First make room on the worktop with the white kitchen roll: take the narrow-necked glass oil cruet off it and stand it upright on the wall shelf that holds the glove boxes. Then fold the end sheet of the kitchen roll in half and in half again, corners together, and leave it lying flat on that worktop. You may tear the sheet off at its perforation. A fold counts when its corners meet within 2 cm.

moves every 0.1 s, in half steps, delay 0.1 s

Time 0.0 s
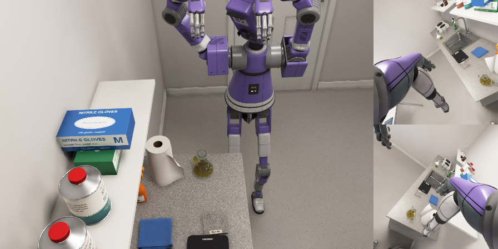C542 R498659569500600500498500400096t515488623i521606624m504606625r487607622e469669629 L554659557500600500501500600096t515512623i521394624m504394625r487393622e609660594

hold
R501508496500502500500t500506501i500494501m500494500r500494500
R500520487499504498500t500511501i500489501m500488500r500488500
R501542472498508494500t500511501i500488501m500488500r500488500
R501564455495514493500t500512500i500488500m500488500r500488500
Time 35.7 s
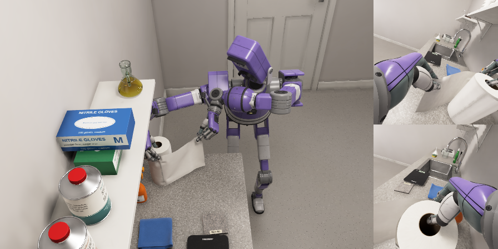C542 R443777507537593491494493400028t514511624i522553627m504554629r487549623e439779593 L490777531430562465458503591000t513462625i517449626m506455563r490457556e581741545

L529506462517500511500
L544510444524502515500
L547516434527500516500e584534461
L546524433528500518500e584538468
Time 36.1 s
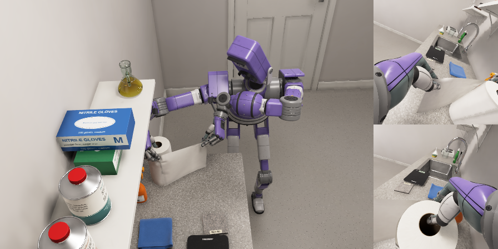C542 R443777507537593491494493400028t514511624i522553627m504554629r487549623e439779593 L497779521424559474458485590000t513462625i517449626m506455563r490457556e594746537

L548530434529500517500e582544473
L551534435529500517500
L552538437527500516500t504484495
L550542444527500516500
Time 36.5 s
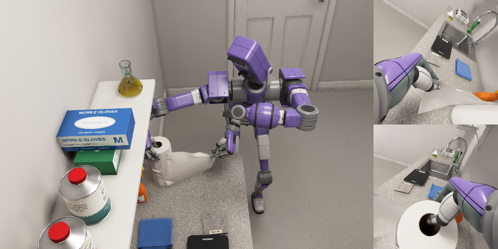C542 R443777507537593491494493400028t514511624i522553627m504554629r487549623e439779593 L507786508417554486462462584000t512462625i517449626m506455563r490457556e611757532

L551548446527500516500
L551554446527500516500e566554500
L546558451527500516500e559550504
L544560457527500516500i502514495e551552507
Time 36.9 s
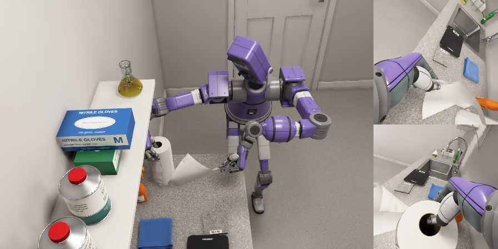C542 R443777507537593491494493400028t514511624i522553627m504554629r487549623e439779593 L517797497411545496467442575000t512462625i517449626m506455563r490457556e624769532

L543562459525500517500e546554509
L537558466522500515500
L528546477519500510500
L517526488511500507500
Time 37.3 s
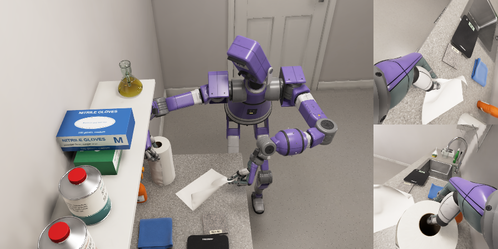C542 R443777507537593491494493400028t514511624i522553627m504554629r487549623e439779593 L525808490407535502474427564000t512461625i517450625m506455563r490457556e632779534

L504516494
L499506498t504483494
hold
hold
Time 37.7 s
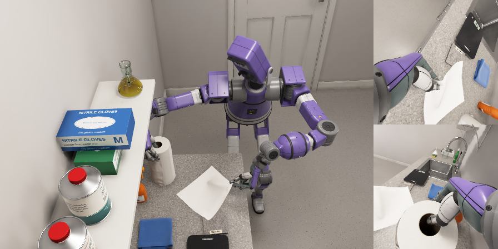C542 R443777507537593491494493400028t514511624i522553627m504554629r487549623e439779593 L526810490406534503475426562000t511462625i517451625m506455563r490457556e633780534

Lt505483495
hold
hold
hold
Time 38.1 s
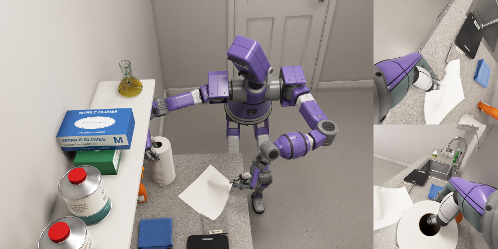C542 R443777507537593491494493400028t514511624i522553627m504554629r487549623e439779593 L526810490406534503475426562000t511462625i517451625m506455563r490457556e633780534

hold
hold
hold
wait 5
R494502502502510499500
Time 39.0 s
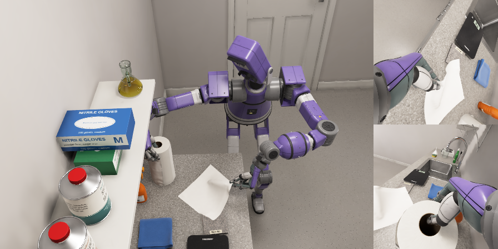C542 R443777507537593491494493400028t514511624i522553627m504554629r487549623e439779593 L526810490406534503475426562000t511461625i517451625m506455563r490457556e633780534

R489502504502522499500 L503502501
R482502509500536500500 L504504505502498499500
R478500510500548500500r502492496e489414593 L505506507502496499500
R479500512500558500500e500374606 L505506507500496500500
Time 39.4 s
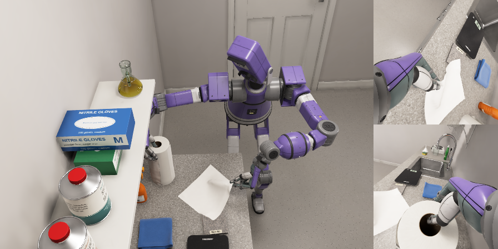C542 R439777509534593483471494405028t513511624i522553627m504554629r487549623e437771604 L526810491406535502474425561000t511462625i517451625m506455563r490457556e633780535

R478502514500564500500e513384583 L506506506498496501500
R475502520499570498500 L508508506500496500500
R480502520499568498500 L506508506500496500500
R480502522500570500500 L505508507500496500500
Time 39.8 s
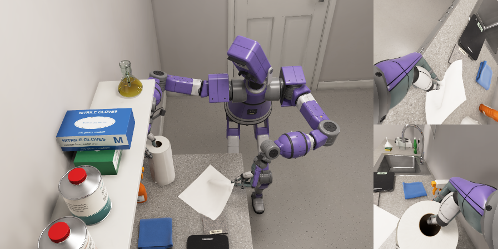C542 R434777511523593470430494429028t514511624i522553627m505554629r487549622e440751618 L528812492406534499472426561000t511462625i517451625m506455563r490457556e635781535

R485502524500568500500 L506508506500496500500
R490502525500568500500 L508508506500496500500
R494502525500568500500 L506508506500496500500
R499502526500566500500 L505508507500496500500
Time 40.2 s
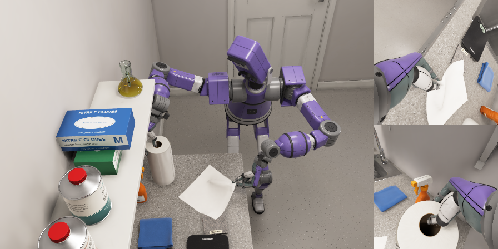C542 R431777517506593463405494470028t514511624i522553627m505554629r487549622e443742617 L529813493406534497471426560000t511462625i517451625m506455563r490457556e637783536

R501502525500566500500 L506508506500496500500
R505502526500568500500 L507508508502496499500
R509502526500570500500e536438447 L506506506500496500500
R513502523500568500500e544436444 L506506506500496500500
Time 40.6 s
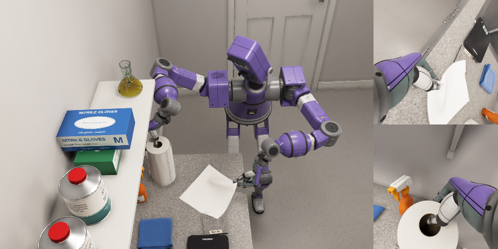C542 R431777522487592464402493519028t514511624i522553627m505554629r487548622e449731609 L530815495406534494469426559000t511462625i517451625m506455563r490457556e638784536

R514502521502562499500e541450443 L504506505500496500500
R512500517500550500500 L503504503
R508500510500534500500
R505500507500518500500
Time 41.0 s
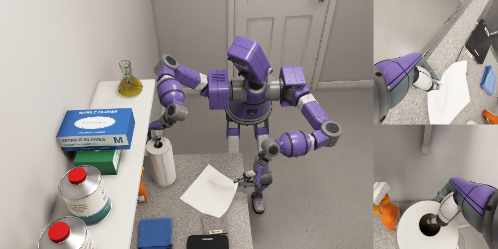C542 R433777526475593472415493553028t514511624i522553627m505554629r487548622e455723599 L531816495406534492468426559000t511462625i517451625m506455563r490457556e639784537

Rt505551484i496472486m501480489r501494497
Rt504544489i496476489m501483491r501495498
hold
R499502498
